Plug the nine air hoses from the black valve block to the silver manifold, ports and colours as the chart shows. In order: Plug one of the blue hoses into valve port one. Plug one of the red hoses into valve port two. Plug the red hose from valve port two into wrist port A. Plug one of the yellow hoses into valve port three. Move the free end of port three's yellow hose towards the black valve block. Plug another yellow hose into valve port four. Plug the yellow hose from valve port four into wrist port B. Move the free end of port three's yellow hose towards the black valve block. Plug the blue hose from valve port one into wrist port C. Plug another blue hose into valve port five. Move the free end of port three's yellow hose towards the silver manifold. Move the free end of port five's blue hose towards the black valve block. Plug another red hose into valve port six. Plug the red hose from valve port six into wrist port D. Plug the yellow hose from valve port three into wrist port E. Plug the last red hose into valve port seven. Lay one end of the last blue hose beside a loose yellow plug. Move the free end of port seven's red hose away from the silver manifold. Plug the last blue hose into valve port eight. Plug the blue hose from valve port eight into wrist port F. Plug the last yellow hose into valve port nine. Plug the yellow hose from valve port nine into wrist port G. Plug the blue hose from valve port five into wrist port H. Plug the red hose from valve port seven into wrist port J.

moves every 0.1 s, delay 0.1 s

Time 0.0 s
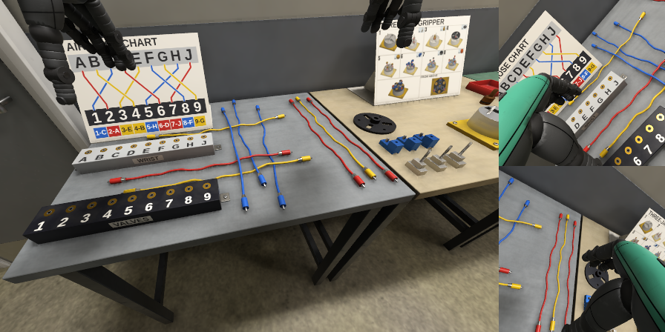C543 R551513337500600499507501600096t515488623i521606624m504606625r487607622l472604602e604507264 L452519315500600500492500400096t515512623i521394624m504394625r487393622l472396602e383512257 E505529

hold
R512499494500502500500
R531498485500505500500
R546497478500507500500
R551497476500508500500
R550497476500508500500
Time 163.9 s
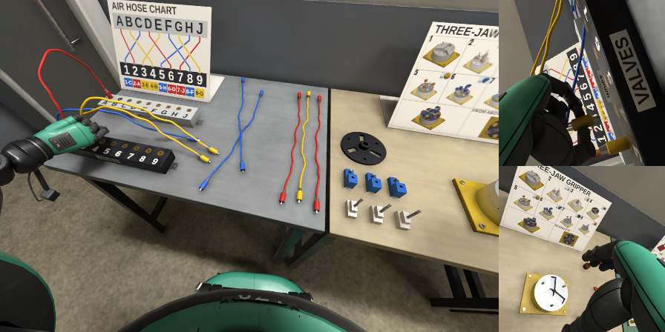C555 R630513283500600500557500582096t515488623i521606624m504606625r487607622l472604602e616507189 L385597352471533590406508466002t518466606i520443608m507455562r490457555l478458550e406592227 E505548

L500508502512500498500
hold
hold
hold
Lt499489495i501512494
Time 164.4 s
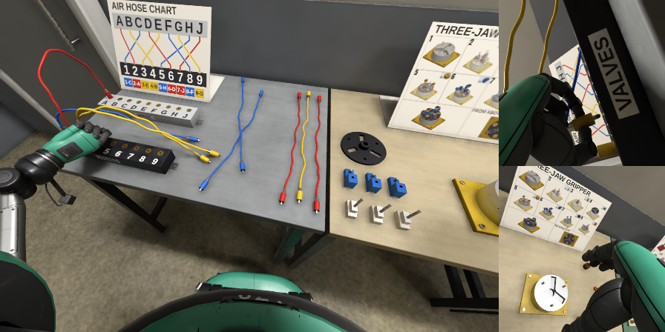C555 R630513283500600500557500582096t515488623i521606624m504606625r487607622l472604602e616507189 L385599353471524593406513468003t520467606i520443608m507455563r490457556l478458550e412595228 E505548

hold
hold
hold
hold
hold
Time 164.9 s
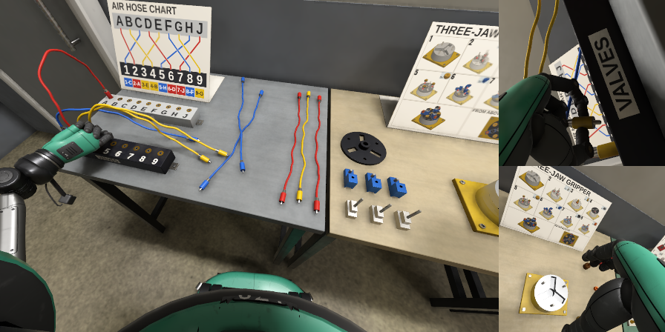C555 R630513283500600500557500582096t515488623i521606624m504606625r487607622l472604602e616507189 L385599353471524593406513468001t516466606i525444609m507455563r490457556l478458550e412595228 E505548

hold
Lt503489494
hold
hold
hold
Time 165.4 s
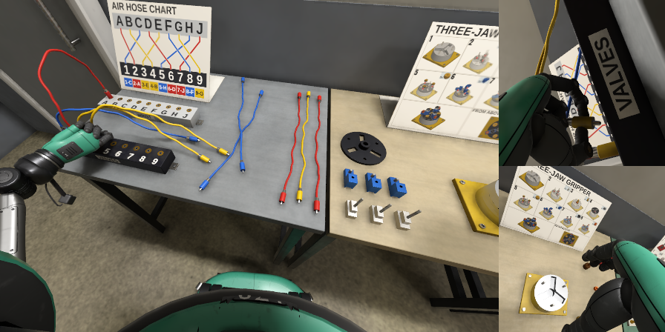C555 R630513283500600500557500582096t515488623i521606624m504606625r487607622l472604602e616507189 L385599353471524593406513468001t516465606i525444609m507455563r490457556l478458550e412595228 E505548

hold
hold
hold
hold
hold
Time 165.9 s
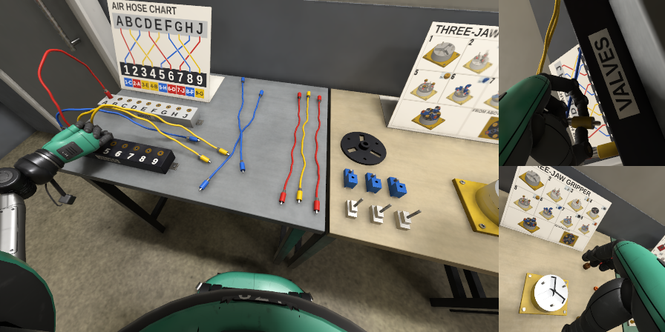C555 R630513283500600500557500582096t515488623i521606624m504606625r487607622l472604602e616507189 L385599353471524593406513468001t516465606i525444609m507455563r490457556l478458550e412595228 E505548

L500503500
L500506500
L500507500
L500506500
L500506500
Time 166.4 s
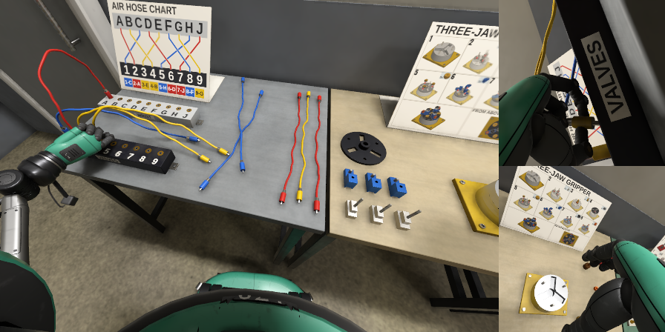C555 R630513283500600500557500582096t515488623i521606624m504606625r487607622l472604602e616507189 L385602353471524593406513468001t516465606i525444609m507455563r490457556l478458550e413596228 E505548

L500505500
hold
Lt504487494i496513492
Lt505485492i497515490
Lt505483491i498518488
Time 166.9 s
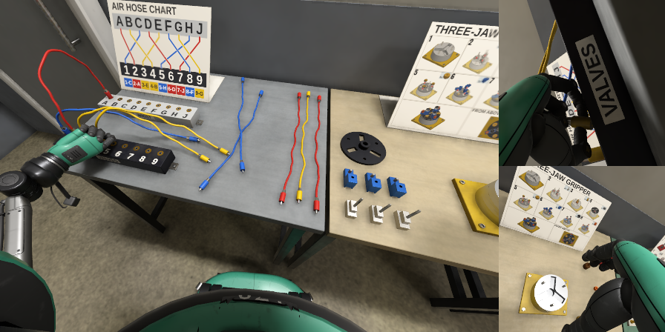C555 R630513283500600500557500582096t515488623i521606624m504606625r487607622l472604602e616507189 L385603353471524593406513468001t513465605i521443609m507455563r490457556l478458550e413596229 E505548

Lt506480489i502521485
L500501500t507478487i505523483
Lt507477486i505523482
Lt507479488i504522485
Lt508478486i505523483
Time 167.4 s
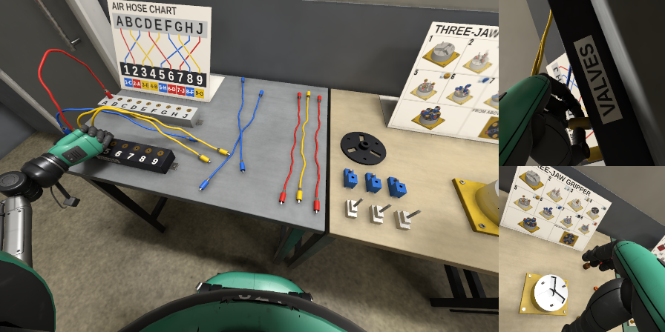C555 R630513283500600500557500582096t515488623i521606624m504606625r487607622l472604602e616507189 L384603353471524593406513468001t512464605i519443609m507455563r490457556l478458550e413596229 E505548

hold
hold
L499504500
L499507500
L498509500
L498511501499500500500
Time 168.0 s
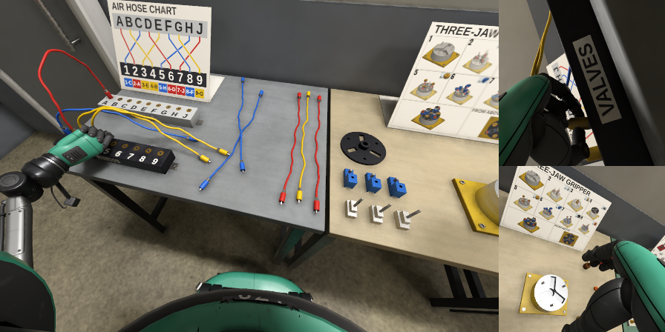C554 R630513283500600500557500582096t515488623i521606624m504606625r487607622l472604602e615508189 L384603353471523593406513468000t512464605i519443609m507455563r490457556l478458550e413596229 E505548

L497512501
L496512501
L495512500
L494512500
hold
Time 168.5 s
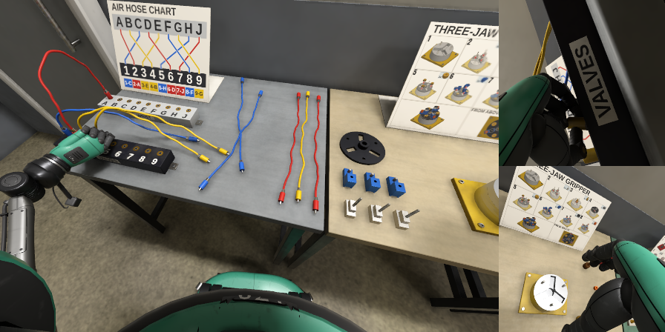C554 R630513283499600501557500582096t515488623i521606624m504606625r487607622l472604602e615508190 L384604354471524593406513468000t510463604i519442609m507455563r490457556l478458550e413596230 E505548

L495511499
L495511498
hold
hold
hold
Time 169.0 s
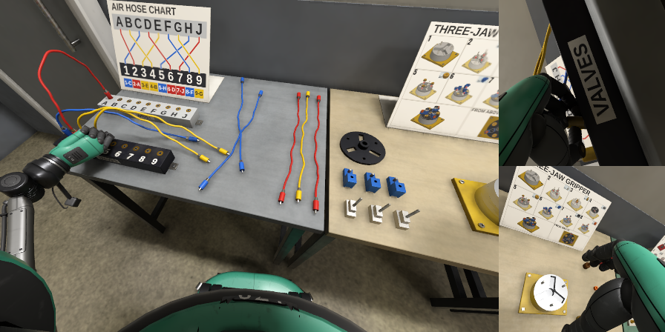C554 R630513283499600500557500582096t515488623i521606624m504606625r487607622l472604602e615508190 L383604354471524593406513468000t509462603i519442609m507455563r490457556l478458550e413596230 E505548

hold
L495511499
L494510500
L495510501
L498510501
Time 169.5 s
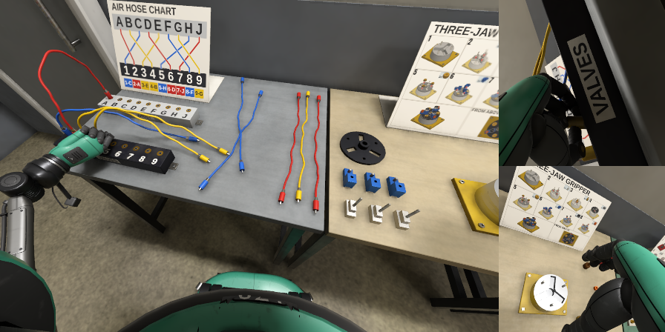C554 R630513283499600500557500582096t515488623i521606624m504606625r487607622l472604602e615508190 L383604354471524593406513468000t509462603i519442609m507455563r490457556l478458550e413596230 E505548

L500510501
R497499502 L501510500
L500510498
L498509497t511481490i505524482
L497508496
